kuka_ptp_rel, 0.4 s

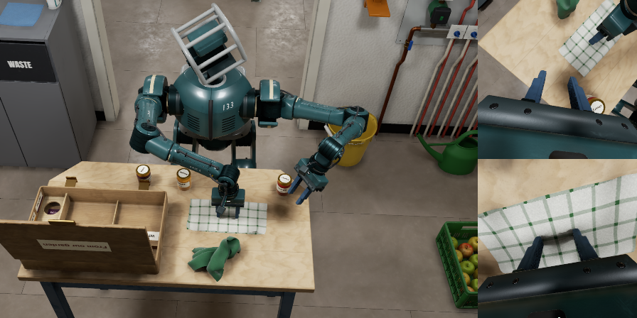R joints 110 -2 -108 79 113 -76 76, 439 76 18, 1 0 -100, -2 -100 0, 54. L joints 108 73 -84 102 115 -85 -26, 454 300 158, 25 -43 -87, -87 -50 0, 40. Torso joints 254. Base. Camera 1549 97 1586, -66 1 -75, -3 100 3

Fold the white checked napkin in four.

R: PTP_REL {A1 -0.24, A2 0.06, A3 -0.32, A4 0.23, A5 -0.19, A6 0.43, A7 0.09}
